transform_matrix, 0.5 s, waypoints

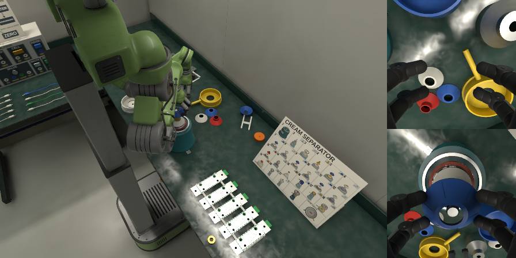R 256 3 1019, 0 0 -100, -65 76 0, 56, tips 19 -36 136, 18 37 136, -18 36 137, -18 -37 136. L 423 176 931, 0 0 -100, 64 77 0, 57, tips 18 36 137, 18 -37 137, -18 -37 137, -18 37 137. Base. Camera -136 -773 1919, 34 54 -77, 83 -55 -2
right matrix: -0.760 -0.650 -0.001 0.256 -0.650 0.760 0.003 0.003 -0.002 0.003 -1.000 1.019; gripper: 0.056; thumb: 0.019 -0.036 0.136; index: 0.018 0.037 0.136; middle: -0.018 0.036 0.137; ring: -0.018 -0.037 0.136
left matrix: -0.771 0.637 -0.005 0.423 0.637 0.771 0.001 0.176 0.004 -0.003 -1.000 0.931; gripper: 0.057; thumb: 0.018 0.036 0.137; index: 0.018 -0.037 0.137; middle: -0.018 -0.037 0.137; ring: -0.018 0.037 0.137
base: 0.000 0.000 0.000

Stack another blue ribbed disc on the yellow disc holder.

right matrix: -0.759 -0.651 0.001 0.255 -0.651 0.759 0.005 0.003 -0.004 0.003 -1.000 0.993; gripper: 0.041; thumb: 0.019 -0.031 0.135; index: 0.018 0.027 0.134; middle: -0.018 0.027 0.135; ring: -0.018 -0.027 0.134
left matrix: -0.771 0.637 -0.005 0.423 0.637 0.771 0.002 0.176 0.005 -0.002 -1.000 0.931; thumb: 0.018 0.037 0.137; middle: -0.018 -0.037 0.136
